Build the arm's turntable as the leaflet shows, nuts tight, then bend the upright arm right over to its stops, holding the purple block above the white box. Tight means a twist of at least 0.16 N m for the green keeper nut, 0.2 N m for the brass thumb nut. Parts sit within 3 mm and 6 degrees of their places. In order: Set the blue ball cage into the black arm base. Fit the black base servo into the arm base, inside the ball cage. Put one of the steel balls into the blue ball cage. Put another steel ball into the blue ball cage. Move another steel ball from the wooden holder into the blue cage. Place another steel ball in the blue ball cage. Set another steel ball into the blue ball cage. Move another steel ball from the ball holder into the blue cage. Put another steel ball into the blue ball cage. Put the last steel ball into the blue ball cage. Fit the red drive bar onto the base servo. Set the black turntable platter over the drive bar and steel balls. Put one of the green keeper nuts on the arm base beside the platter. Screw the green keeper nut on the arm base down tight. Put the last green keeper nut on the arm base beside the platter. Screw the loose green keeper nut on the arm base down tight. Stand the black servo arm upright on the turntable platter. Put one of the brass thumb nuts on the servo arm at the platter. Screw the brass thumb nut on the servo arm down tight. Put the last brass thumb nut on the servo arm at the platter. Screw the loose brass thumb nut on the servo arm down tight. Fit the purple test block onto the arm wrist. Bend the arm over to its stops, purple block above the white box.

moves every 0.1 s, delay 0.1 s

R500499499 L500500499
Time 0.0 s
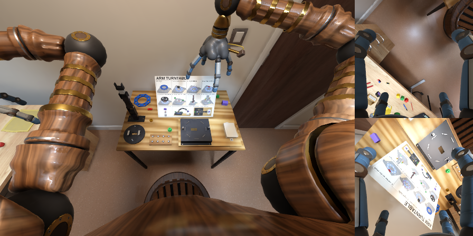C557 R542598382500600500401500487195t500390679i609500679m500609679r391500679e633541332 L335598306500600500599500513195t500610679i610500679m500390679r390500679e428550345

R500498499 L500498499
R500494499e498496502 L500494499e501496500
R500489498e498491502 L500489499e501491500
R500484498e498486502 L500485498e501487500
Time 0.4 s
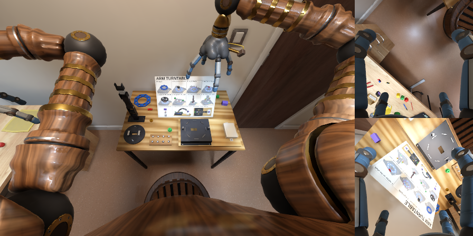C557 R542598382500600500401500487195t500390679i609500679m500609679r391500679e633541332 L335598306500600500599500513195t500610679i610500679m500390679r390500679e428550345

R500480498e498484502 L500481498e501484500
R500477499e498482502 L500477499e501482500
R500478499e498482503 L500477499e501482500
R500478499e498481503 L500479499e501481500
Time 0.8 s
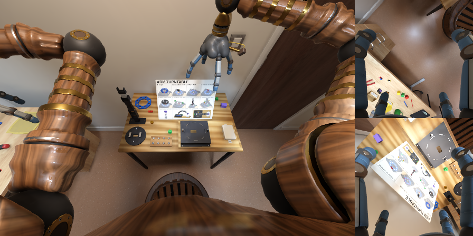C557 R542596382500600500401500487195t500390679i609500679m500609679r391500679e633540332 L335596306500600500599500513195t500610679i610500679m500390679r390500679e428550345

R500477499e498480502 L500479499e501480500
R500480499e498481502 L500480498e501482500
R500480498e498482502 L499480498e501482500
R500482498e498483503 L499482499e501484500
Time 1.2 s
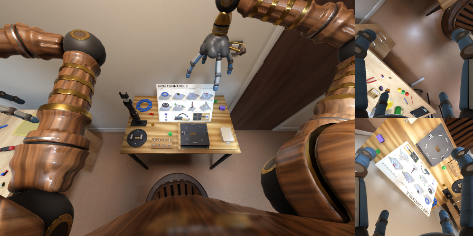C557 R542596382500600500401500487195t500390679i609500679m500609679r391500679e633541332 L335596306500600500599500513195t500610679i610500679m500390679r390500679e428550345

R500479499e498481503 L500479499e501482501
R500477499e498480503 L500477499e501480500
R500477499e498479502 L500477498e501479500
R499479498e498481502 L500480498e502481500
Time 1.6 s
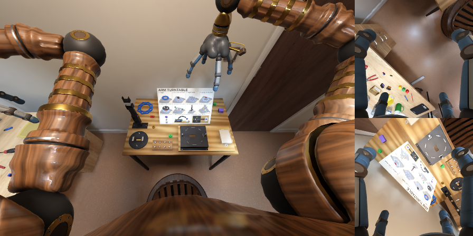C557 R542597381500600500401500487195t500390679i609500679m500609679r391500679e633542332 L335596306500600500599500513195t500610679i610500679m500390679r390500679e428551345

R499481498e498483502 L500482499e502483500
R500483499e498485503 L500484499e501486501
R500480499e498482503 L500480499e501483501
R500477499e498479502 L500477499e501479500
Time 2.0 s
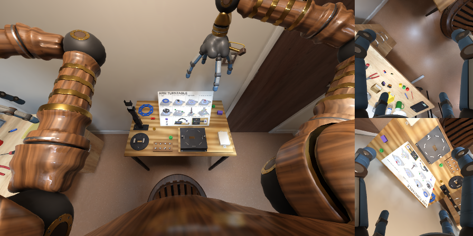C557 R542597381500600500401500487195t500390679i609500679m500609679r391500679e633541332 L335597306500600500599500513195t500610679i610500679m500390679r390500679e428550345

R500478498e498480502 L500478498e501480500
R500479498e498481502 L500479498e501482500
R500480499e498482503 L500481498e501483500
R500480499e498482503 L500480499e501482501
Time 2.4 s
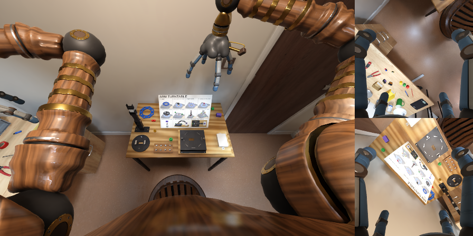C557 R542596382500600500401500487195t500390679i609500679m500609679r391500679e633540332 L335596306500600500599500513195t500610679i610500679m500390679r390500679e428550345

R500479499e498480502 L500479499e501481500
R500480498e498482502 L500481499e501482500
R500484498e498485503 L500485498e502485501
R500489498e498488503 L500490498e502489501
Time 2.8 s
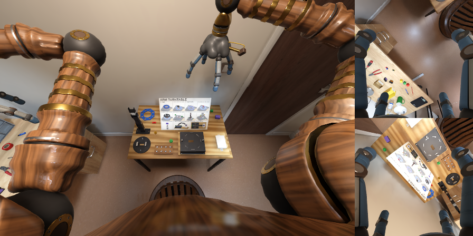C557 R542597381500600500401500487195t500390679i609500679m500609679r391500679e633541332 L335597306500600500599500513195t500610679i610500679m500390679r390500679e428551345

L500495499
hold
hold
hold
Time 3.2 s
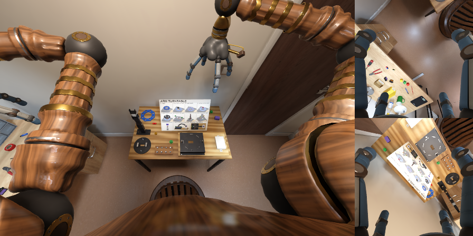C557 R542599381500600500401500487195t500390679i609500679m500609679r391500679e633541332 L335598306500600500599500513195t500610679i610500679m500390679r390500679e428551345

hold
hold
Ri505500498r495500498
Ri515500494r485500494
Ri526500487r474500487
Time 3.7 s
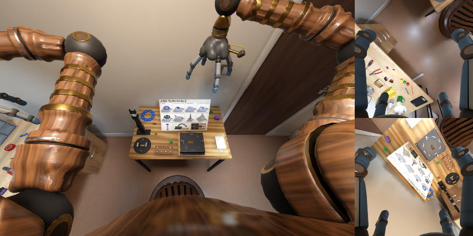C557 R542598381500600500401500487195t500390679i612500678m500609679r388500678e633541332 L335598306500600500599500513195t500610679i610500679m500390679r390500679e428551345

Ri529500482r471500482
Ri522500484r478500484
hold
Ri505500496r495500496
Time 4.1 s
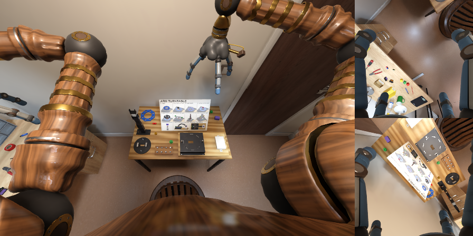C557 R542598381500600500401500487195t500390679i643500660m500609679r357500660e633541332 L335598306500600500599500513195t500610679i610500679m500390679r390500679e428551345

hold
Rt500502500m500499500 L499500498
Rt500507500m500493500 L497502492500498500500e499494499
Rt500512500m500488500 L495505483500495500500e495484497
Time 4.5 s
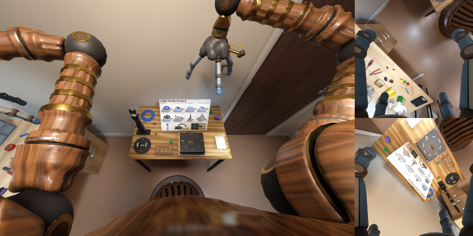C557 R542598381500600500401500487195t500392679i646500657m500608679r354500657e633541332 L335598306500600500599500513195t500610679i610500679m500390679r390500679e427549344

Rt500511500m500489500 L492510472500491500500e488489497
Rt500508500m500489500 L489514461500488500500e477502497
Rt500505500m500489500 L488519451500484500500e469509496
Rt500505500m500489500 L488522444500481500500
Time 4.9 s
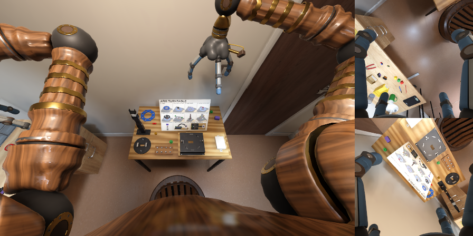C557 R542598381500600500401500487171t500404679i646500657m500595679r354500657e633541332 L332602295500600500597500525195t500610679i610500679m500390679r390500679e421546343

R499499499t500506500m500489500 L491524440500480500500
Rt500507500m500489500 L494524438500480500500
Rt500508500m500489500 L497524438500480501500e459514487
Rt500508500m500489500 L500524439499480501500e461513485
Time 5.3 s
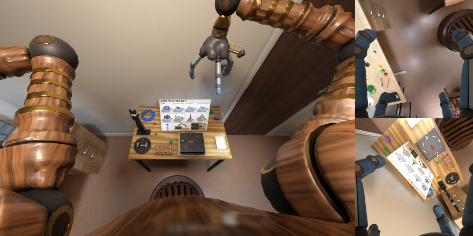C557 R542598381500600500401500487147t500413679i646500658m500580679r354500658e633541332 L328614267500600501583499556195t500610679i610500679m500390679r390500679e398553337

Rt500508500m500489500 L503523439499480500500e460512482
Rt500508500m500488500 L504523439499480500500e458513478
Rt500508500m500488500 L506523440499480500500
Rt500508500m500488500 L507524439499480500500
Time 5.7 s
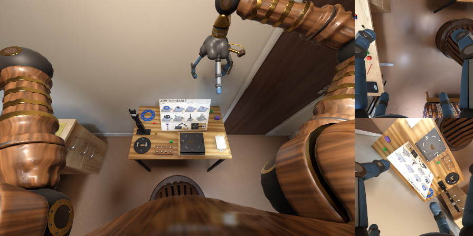C557 R542598382500600500401500487126t500422679i646500658m500568679r354500658e633541332 L328623244500600501565499576195t500610679i610500679m500390679r390500679e382556330

Rt500509500m500487500 L508524439499480500500
Rt500511500m500487500 L510523441500480500500e459514466
Rt500512500m500487497e498499502 L511521446500482501500e465510466
Rt500512500m500487491 L511518453499485501500e472512469
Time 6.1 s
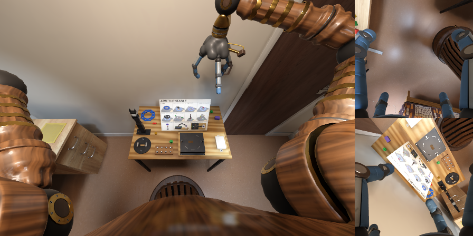C557 R542598382500600500401500487095t500436679i646500658m500550679r354500658e633541332 L332636215501600501535499594195t500610679i610500679m500390679r390500679e358564310

Rt500513499m500488488 L509513464499488500500e480512476
Rt500513498m500489487 L506508476499492500500e488506485
Rt500513494m500490492 L504504487499496500500
Rt500511491m500496496 L502500495
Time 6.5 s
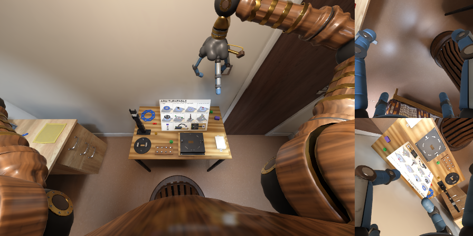C557 R542598382500600500401500487066t500450678i646500658m500536667r354500658e633541333 L335641202500600501520499598195t500610679i610500679m500390679r390500679e351567303

Rt500510489m500497499
Rt500511490m500497500
Rt500509496i499500501m500495497r501500501
Rt500496504i499500500m500499500r501500500
